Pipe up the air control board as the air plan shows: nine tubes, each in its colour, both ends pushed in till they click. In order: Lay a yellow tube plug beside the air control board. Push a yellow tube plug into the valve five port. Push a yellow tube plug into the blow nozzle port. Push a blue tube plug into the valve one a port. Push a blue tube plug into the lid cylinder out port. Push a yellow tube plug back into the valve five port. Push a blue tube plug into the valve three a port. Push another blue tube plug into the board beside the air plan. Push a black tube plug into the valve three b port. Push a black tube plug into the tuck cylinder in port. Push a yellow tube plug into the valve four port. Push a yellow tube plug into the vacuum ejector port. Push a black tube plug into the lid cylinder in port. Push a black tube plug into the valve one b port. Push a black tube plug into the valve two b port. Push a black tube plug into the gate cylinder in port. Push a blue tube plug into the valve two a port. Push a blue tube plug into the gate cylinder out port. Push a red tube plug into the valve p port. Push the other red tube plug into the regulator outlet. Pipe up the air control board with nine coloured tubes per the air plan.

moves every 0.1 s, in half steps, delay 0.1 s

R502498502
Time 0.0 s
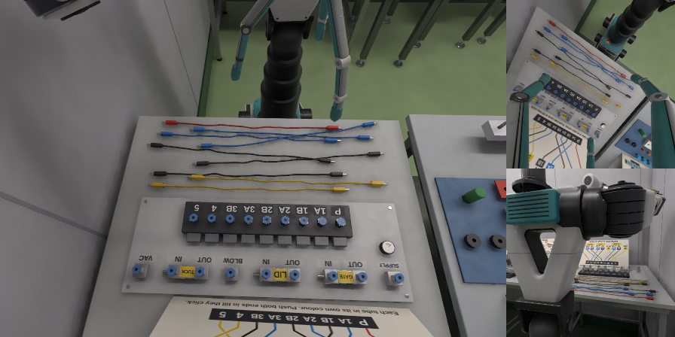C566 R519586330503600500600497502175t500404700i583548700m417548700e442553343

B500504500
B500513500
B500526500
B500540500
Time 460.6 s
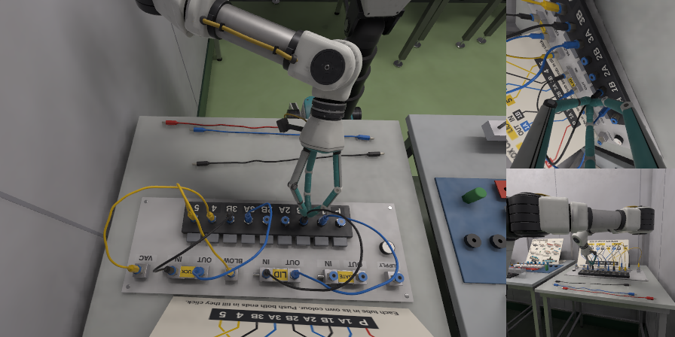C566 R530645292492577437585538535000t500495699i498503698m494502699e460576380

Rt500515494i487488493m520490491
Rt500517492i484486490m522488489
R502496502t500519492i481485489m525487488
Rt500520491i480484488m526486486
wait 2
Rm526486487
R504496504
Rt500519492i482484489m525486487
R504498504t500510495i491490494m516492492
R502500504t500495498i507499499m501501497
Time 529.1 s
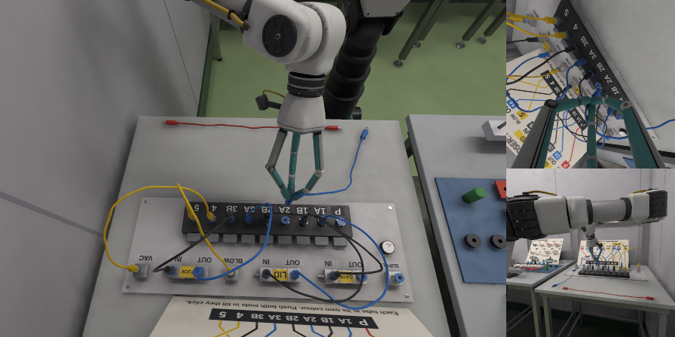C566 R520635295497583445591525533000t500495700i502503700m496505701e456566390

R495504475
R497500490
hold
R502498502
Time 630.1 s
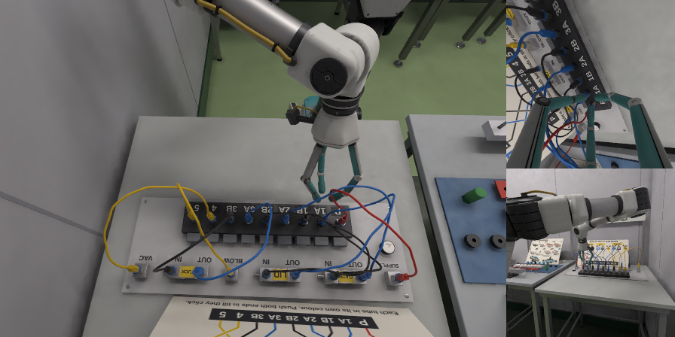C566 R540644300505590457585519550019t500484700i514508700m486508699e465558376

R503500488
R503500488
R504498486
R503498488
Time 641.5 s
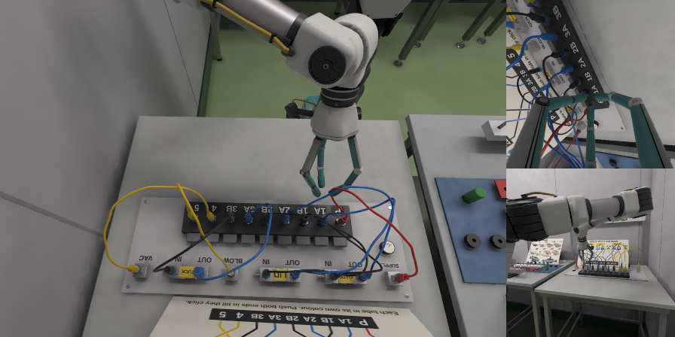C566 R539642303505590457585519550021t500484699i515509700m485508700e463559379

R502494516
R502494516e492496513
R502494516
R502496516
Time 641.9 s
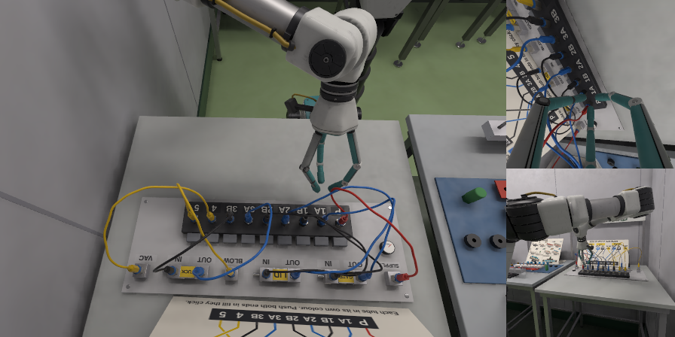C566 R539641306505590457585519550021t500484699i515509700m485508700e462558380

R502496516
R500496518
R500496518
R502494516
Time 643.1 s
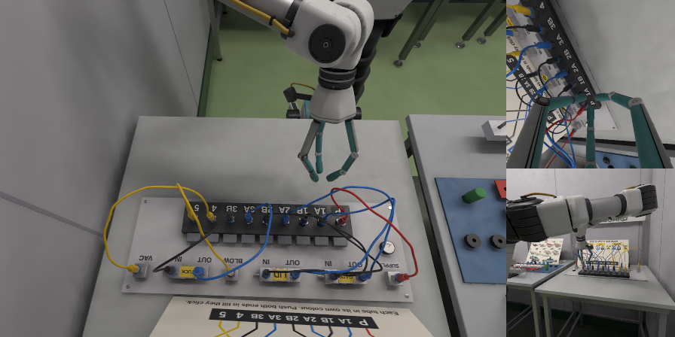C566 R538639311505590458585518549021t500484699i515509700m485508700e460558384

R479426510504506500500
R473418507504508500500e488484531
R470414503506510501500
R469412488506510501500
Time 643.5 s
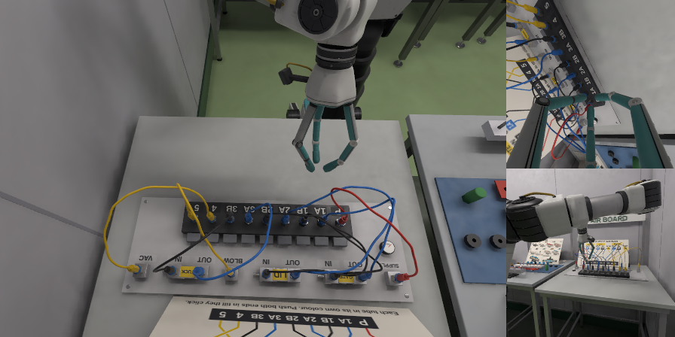C566 R534626312503591459587518546021t500484699i515509700m485508700e458556388

R469412470506510501500
R472418442506508501500
R475424423504508500500
R478440411504508500500e531470461
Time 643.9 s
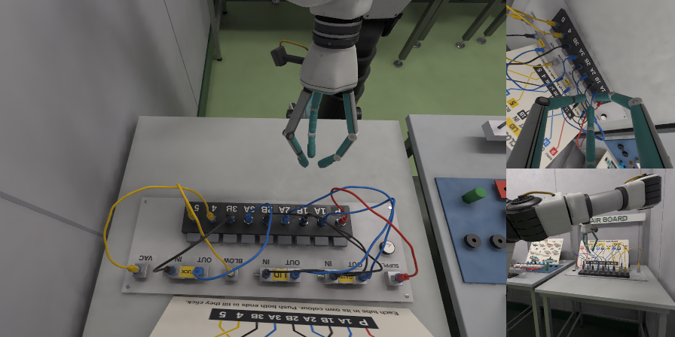C566 R528613304501593462589516542021t500484699i515509700m486508700e460552386

R481458405504510500500e536472454
R486478398504508500500e540478446
R490496392504508500500
R493510388502508502500
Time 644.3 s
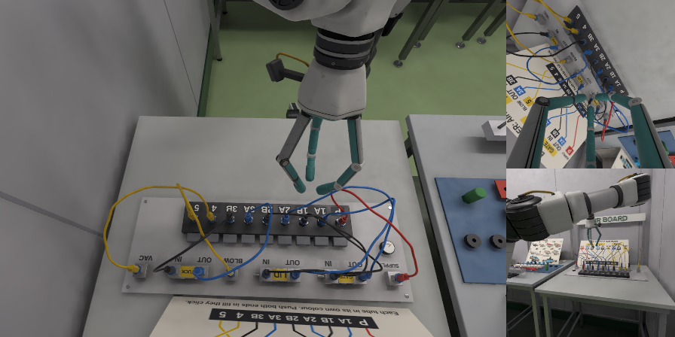C566 R525608287500594466591514539021t500484699i515509700m486508700e467547377

R494520393502508502500
R496528411
R498538433500506500500
R497562455
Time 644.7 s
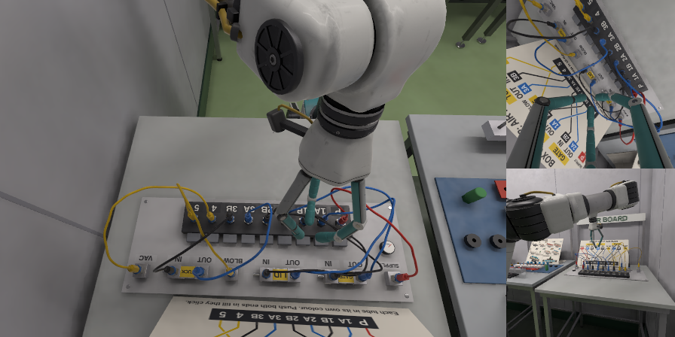C566 R524613271498595468592514535021t500484699i515509700m486508700e475548367

R497584471e508532479
R498600484e502538484
R499604494e497538490
R502594500
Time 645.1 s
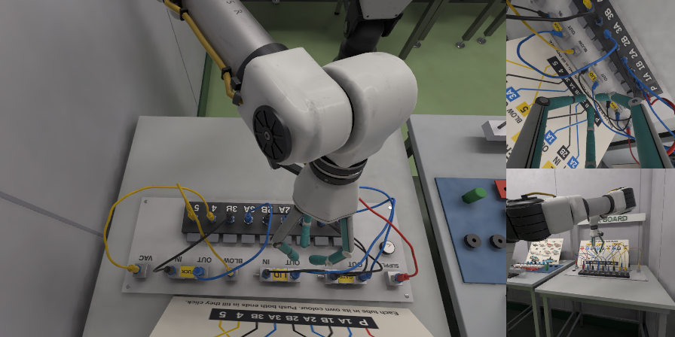C566 R523626267497595468593514534021t500484699i515509700m486508700e477552364

R502582504
R504562502
R504544502
R504524502
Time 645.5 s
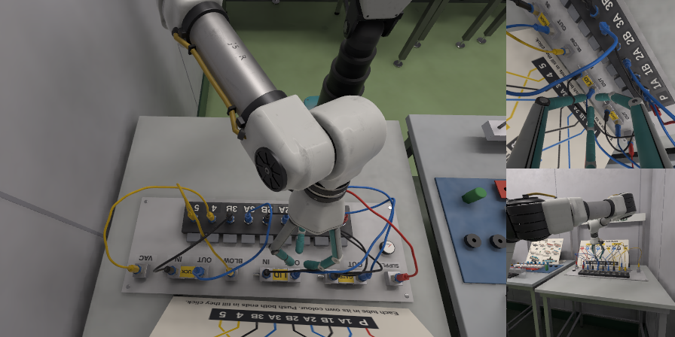C566 R523640267498594467593514534021t500484699i515509700m486508700e476557363

hold
hold
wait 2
R500498500
R498502498
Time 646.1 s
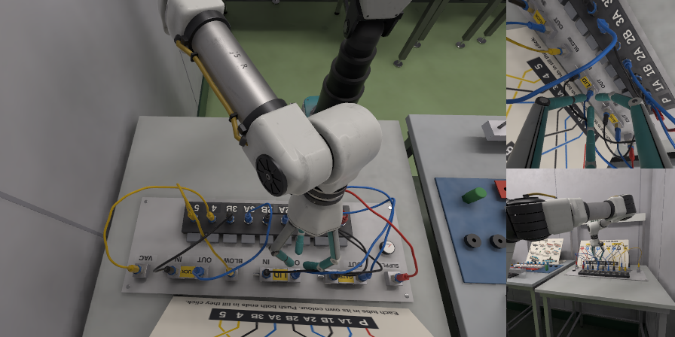C566 R524642267498594467593514534021t500484699i515509700m486508700e476558363

R499504494
R499506492
R501504490
R501502490
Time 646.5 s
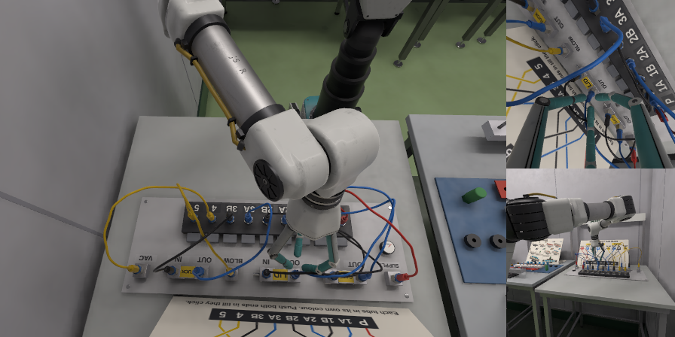C566 R523643266498594467593514534021t500484699i515509700m486509700e477559362

R501500488
R502500486
R502500486
R501500488
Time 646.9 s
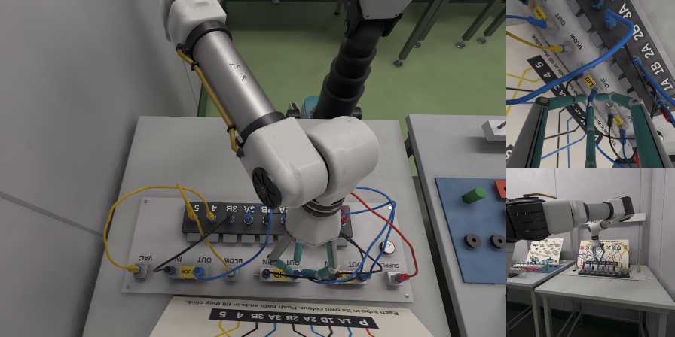C566 R523644263498594467593514534020t500484699i515509700m486509700e478560361

R503498492m500499500
hold
hold
hold
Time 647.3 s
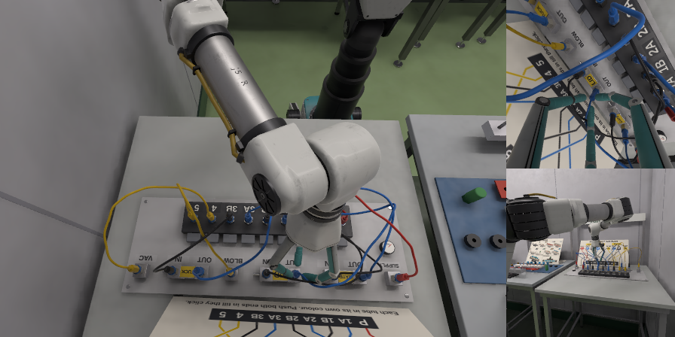C566 R523644262498594467593514534020t500484699i515509700m487508699e479560360

hold
R502496500t500503500i497498500m502498500
Rt500505500i496497500m504497500
Ri496497500
Rt500505500i496498500m504497500
Rt500505500i495498500m504497500
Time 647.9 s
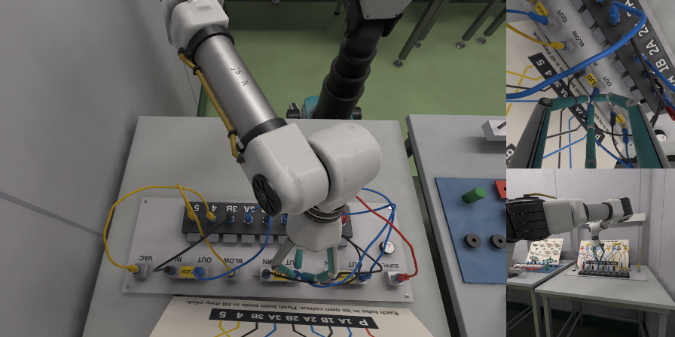C566 R523644261498594467593514534009t500489699i510505700m490506700e479560359

Rt500505500i495498500m504497500
Rt500505500i496497500m505497500
Rt500505500i496497500m505497500
Rt500506500i495497500m506496500
Rt500507499i494496499m503498499
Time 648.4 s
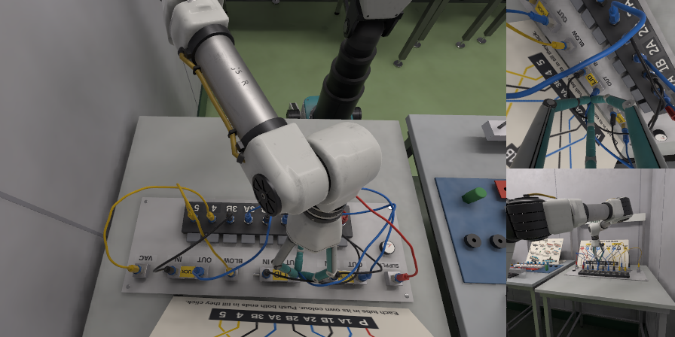C566 R523644261498594467593514534001t500494701i505504701m493505702e479560360

Rt500502499i493496499
Rt500510496i489493495m512492495
Rt500516493i481488490m520487490
Rt500523490i474484486m528483486
R502502502t500524490i473484485m528482485
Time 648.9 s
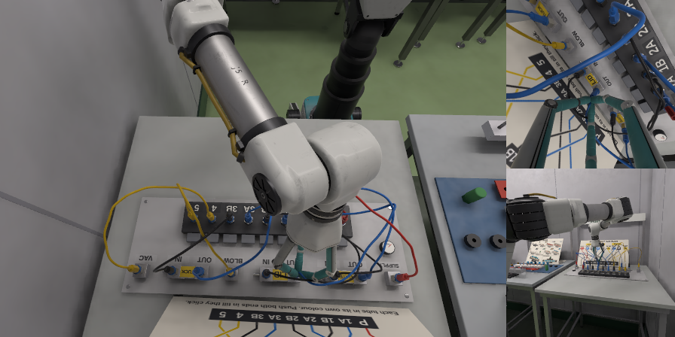C566 R523644261498594467593514534000t500494700i504503701m495504700e479560360

R502504502
R502506502
R502508504
R502508504
R502508504
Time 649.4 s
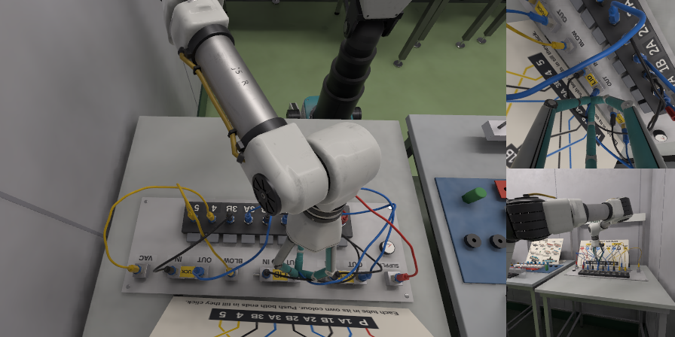C566 R523644261498594467593514534000t500495700i504503700m496504700e479560360

R500510504
R500512502
R500512502
R500512502
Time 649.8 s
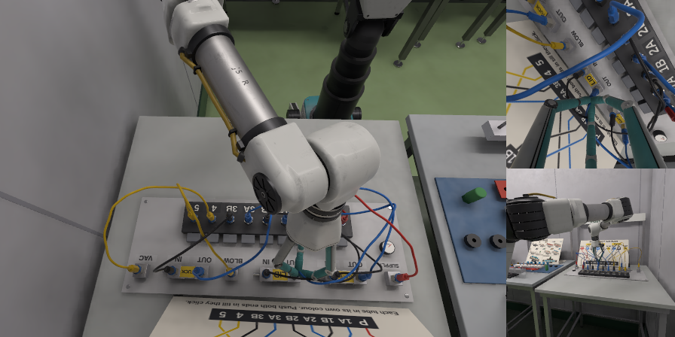C566 R523645262498594467593514534000t500495700i504503700m496504700e479561360

R502512502
R500514504
R500516504
R500516504
R498518504
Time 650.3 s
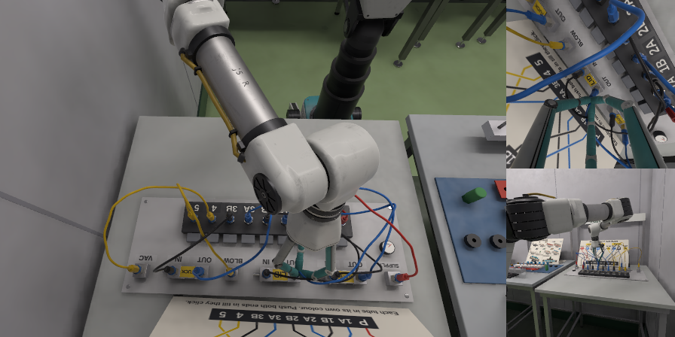C566 R523645262498594466593514534000t500495700i504504700m496504700e479561360

R498520504
R498522504
R498522504
R498524504
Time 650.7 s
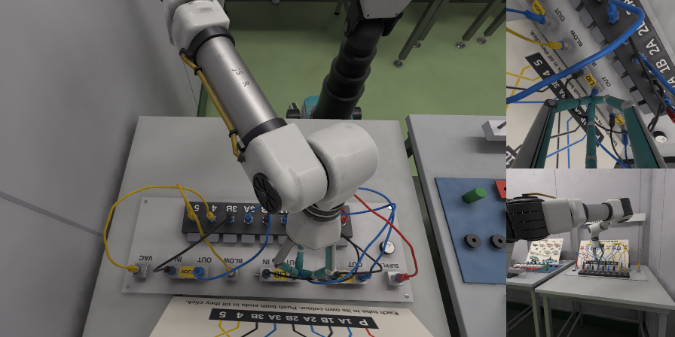C566 R523646262498594466593514534000t500495700i504504700m496504700e479561360

hold
hold
Rt500522491m525484487
Rm526483486
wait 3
R498518504
R498514504
R498510502
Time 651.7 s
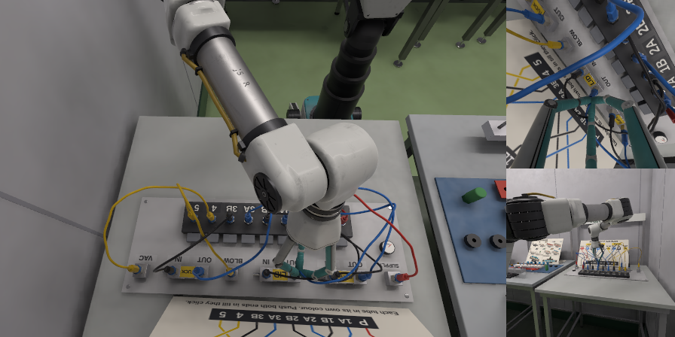C566 R524646262498594466593514534000t500495700i504504700m496504700e479561360

R498508502
R498506504
R498504504
R498504504
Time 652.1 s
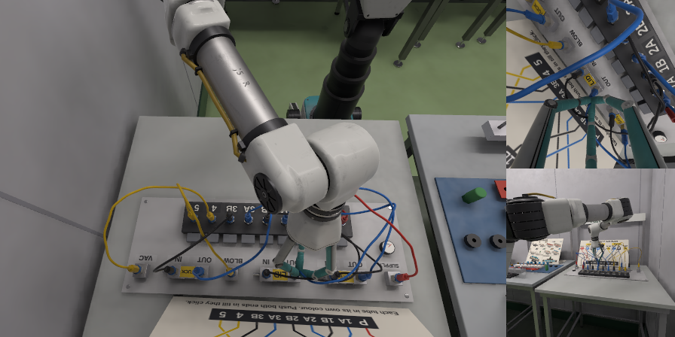C566 R524645262498594466593514534000t500495700i504504700m496504700e479561360

R498502504
R498498504
hold
R500498502
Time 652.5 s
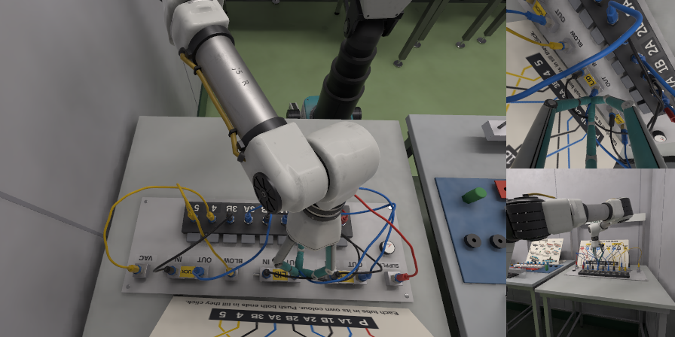C566 R523645262498594467593514534000t500495700i504504700m496504700e479561360

R500498502
R500496502
hold
hold
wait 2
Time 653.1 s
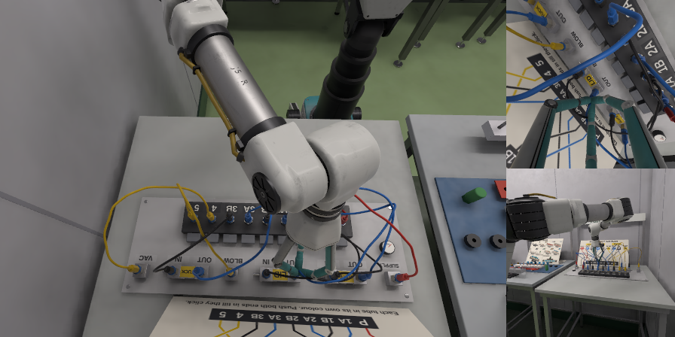C566 R523644262498594467593514534000t500495700i504504700m496504700e479560360

R502496502
hold
R502494502t500523490
R502492502
hold
R502490504
R502490504
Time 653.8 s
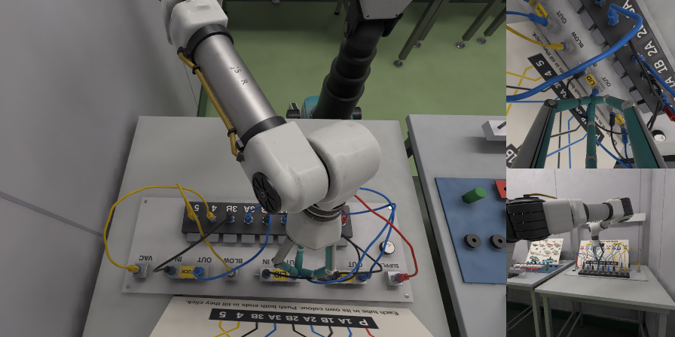C566 R523644262498594467593514534000t500495700i504504700m496504700e478560360

hold
R502496502
hold
hold
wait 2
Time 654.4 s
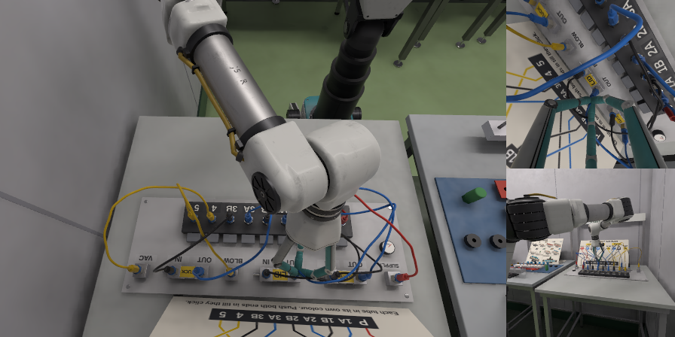C566 R523644262498594467593514534000t500495700i504503700m496504700e478560360

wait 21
R502496504
R502498504
R502502504
R502504504
R502504502
R502506502
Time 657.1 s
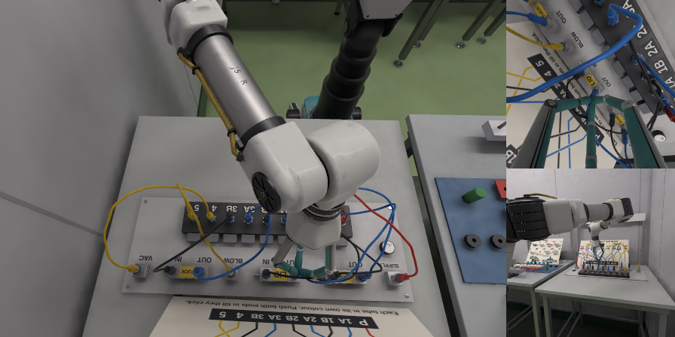C566 R523644262498594467593514534000t500495700i504503700m496504700e478560360

R502508502
R502508502
R502510502
hold
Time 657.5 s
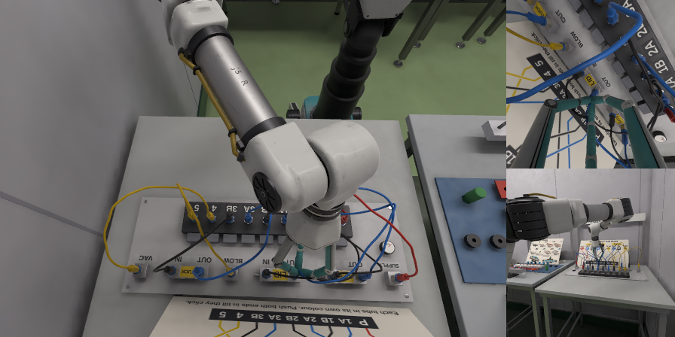C566 R523645262498594467593514534000t500495700i504503700m496504700e478561360

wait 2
R500506502t500521491i475485487m524484487
R500502502t500510495i486491493m513491493
R500498504t500496498i502500498m498500498
R499496506t500490500i509505500m490504500
R501494508t500489500i510506500m489505500
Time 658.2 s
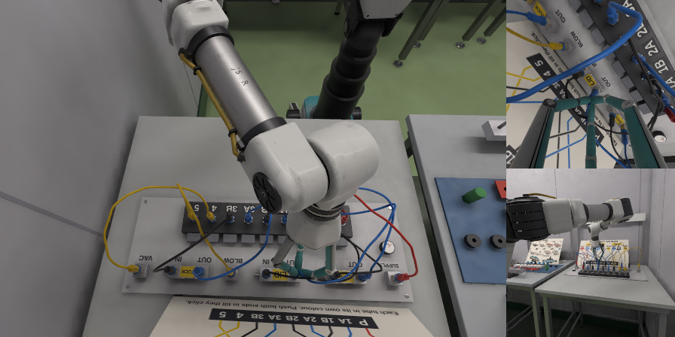C566 R523645262498594467593514534000t500493699i505503699m495504699e479561360

R503490510t500492501m490505501
R506490515t500498500m497502500
R506490515m500500501
R506492517t500501500i499500500m502499500
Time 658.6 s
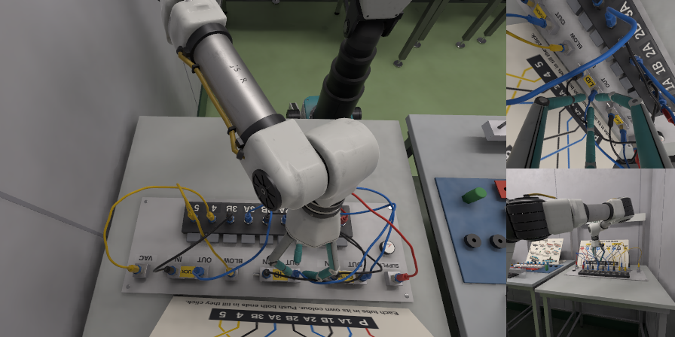C566 R523644264498594467593514534022t500483699i515509699m484509699e477560361

R504492517
R504492517
R504492515
R504490515
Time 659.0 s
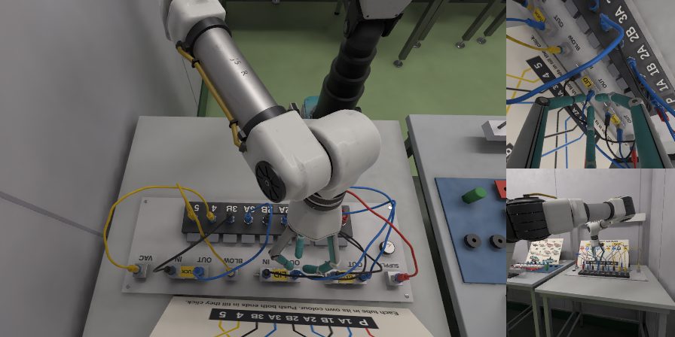C566 R523643266498594467593514534020t500483699i514509699m486508699e477560362

R505490513
hold
R501496506
hold
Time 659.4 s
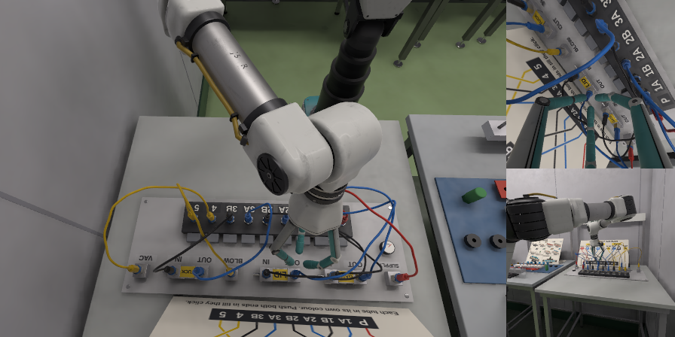C566 R524642267498594467593514534020t500484699i514509699m486508699e476559363

hold
hold
R504484502
R504470502
R502450502
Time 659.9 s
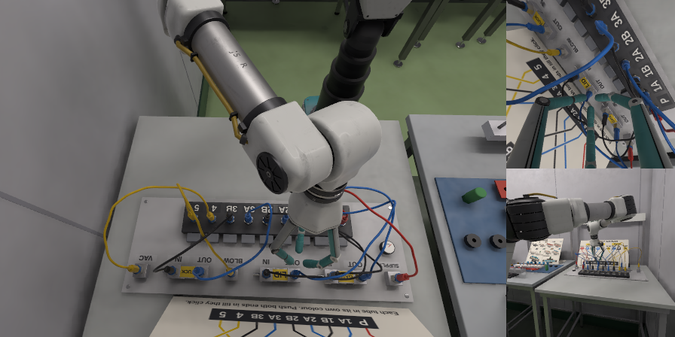C566 R524642268498594467593514534020t500484699i514509699m486508699e476559363

R502436502
R502418504
R505402509e501464510
R505388513e500458514
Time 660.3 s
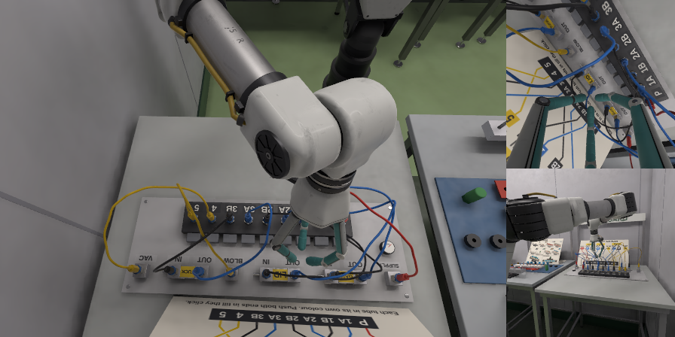C566 R524629268498594467593514534020t500484699i514509699m486508699e475555364

R506382519
R503384527
R505394531
R503424525
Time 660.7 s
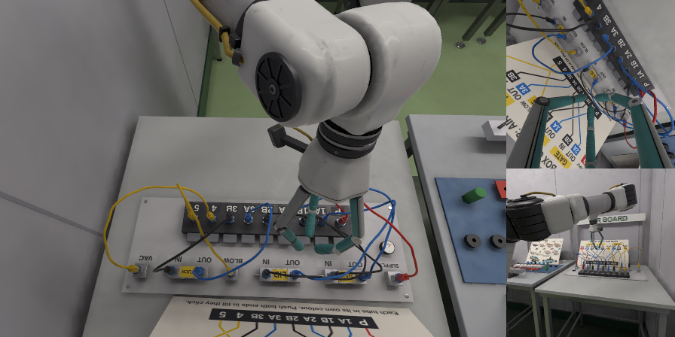C566 R524610271498594467593514534020t500484699i514509699m486508699e475547368

hold
R503486506
hold
hold
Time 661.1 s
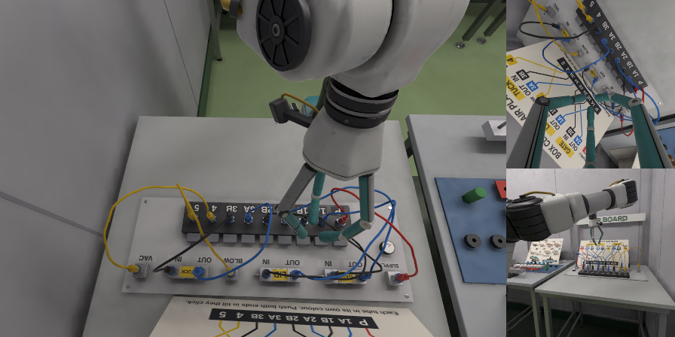C566 R524605273498594467593514534020t500484699i514509699m486508699e475546368

hold
hold
R502494516t500497500i503501500m498501500
R502488532m497502500
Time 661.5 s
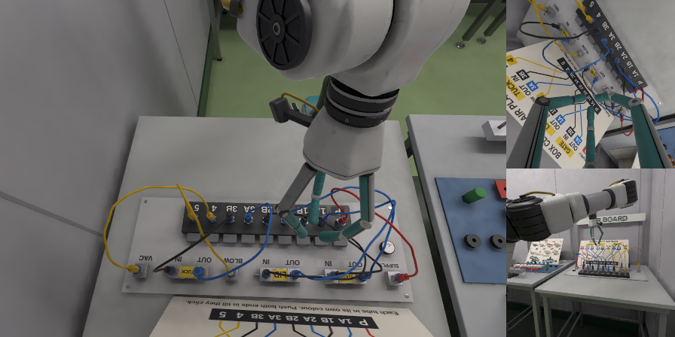C566 R524605273498594467593514534020t500483699i514509699m486508699e475546368

R502480555t500493500i506503500m494504500
R502474571t500498500i503501500m497502500
R505472583t500494500i506503500m494503500e464494546
R508472589t500497500i503502500m497501500
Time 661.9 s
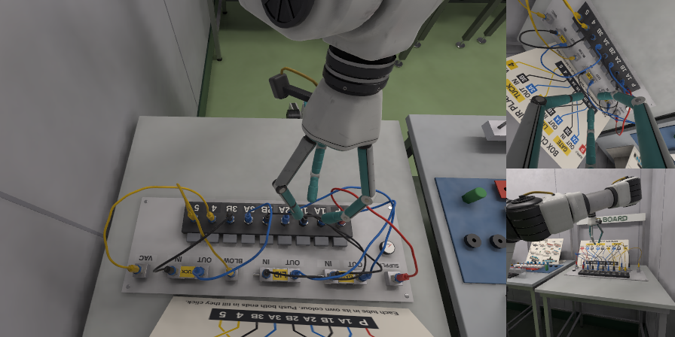C566 R524602282498594467593515534031t500478699i519511699m481511699e472545372

R512474592t500492500i507504500m493504500
R516480590t500498500i502502500m498501500
R518486589t500494500i506504500m494503500
R520490587t500497500i502502500m498501500
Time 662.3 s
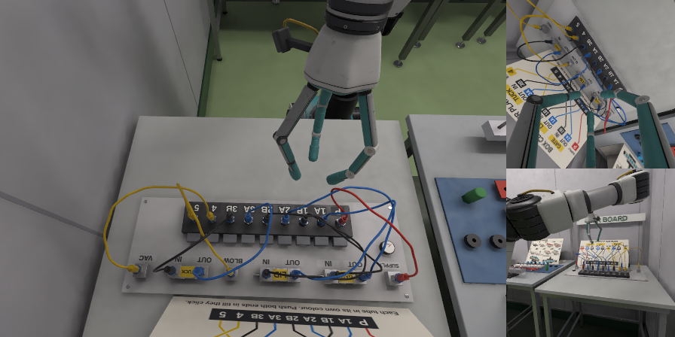C566 R526599298498594466593515534046t500471699i526515699m474515700e465545381

R526490586t500492500i507504500m493504500
R535490583t500498500i502501500m498502500e487498525
R545490580t500494500i506503500m494504500e496490518
R553492579t500497500i502501500m498501500
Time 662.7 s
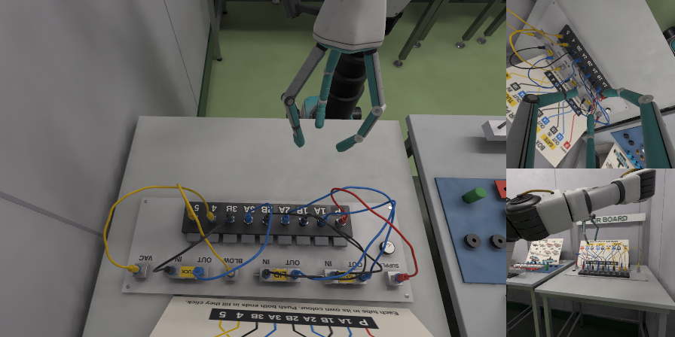C566 R531597312497594466593515534059t500464699i531518699m469518700e463544386

R561494578t500492500i507504500m493504500
R566494576t500498500i502501500m498501500
R564496570t500494500i506503500m494503500
R559496563t500498500i503501500m497501500
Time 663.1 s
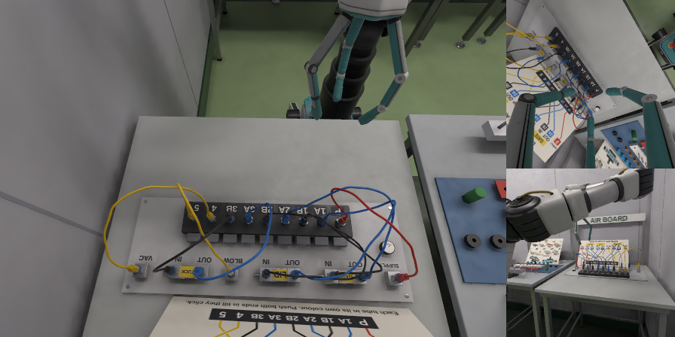C566 R541597324497594466593515534071t500458699i536521699m464521700e465541385

R549498550t500492500i507504500m493504500
R538498537t500489500i510506500m490506500
R526498523t500485500i513508500m487508500
Rt500484500i514508500m486509500
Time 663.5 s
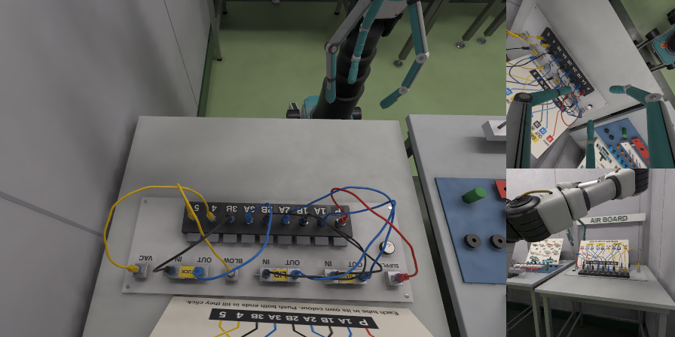C566 R547597331497594467593515534092t500447700i545526699m455526700e468538383

Rt500483500i515509500m485509500
Rt500483500i515509500m485508500
Rt500484500i515509500m485508500
Rt500484500i514508500m486508500
